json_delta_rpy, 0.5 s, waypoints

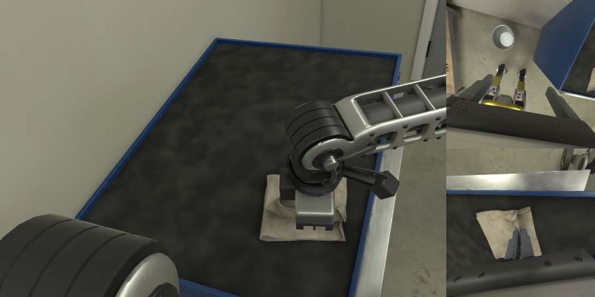R 329 -416 31, 6 -24 -97, -23 94 -25, 4. L 338 -49 200, 0 0 -100, 0 -100 0, 110. Camera 240 2 557, 35 -66 -66, -92 -37 -12

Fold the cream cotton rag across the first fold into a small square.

{"right": {"position": {"x": 0.1, "y": 0.1, "z": 6.0}, "rotation": {"roll": 0.6, "pitch": 0.2, "yaw": 0.0}, "grip": 0.24}, "left": {"position": {"x": -0.7, "y": -0.3, "z": 0.3}, "rotation": {"roll": 0.0, "pitch": -0.1, "yaw": 0.0}}}
